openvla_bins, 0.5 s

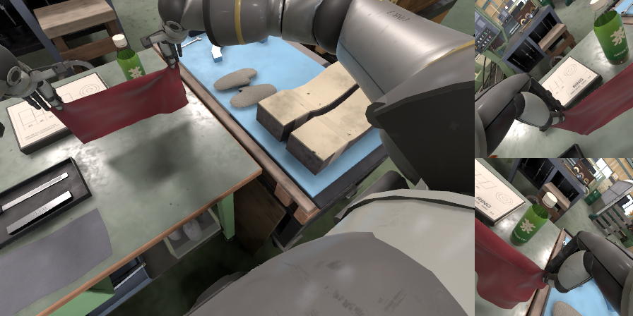R -189 -268 621, -4 49 87, -57 -73 38, 0, tips 12 25 104, 15 37 104, 3 37 105, -10 39 103, -23 40 92. L -427 -129 527, -4 49 87, 57 73 -38, 0, tips 13 -29 105, 19 -39 104, 4 -39 105, -11 -38 102, -23 -40 92. Camera 1307, 0 -54 -84

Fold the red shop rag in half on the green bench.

153 182 147 138 122 132 0 128 128 128 128 128 128 128 128 128 128 128 128 128 128 128 153 182 147 141 121 132 1 128 128 128 128 128 128 128 128 128 128 128 128 128 128 128
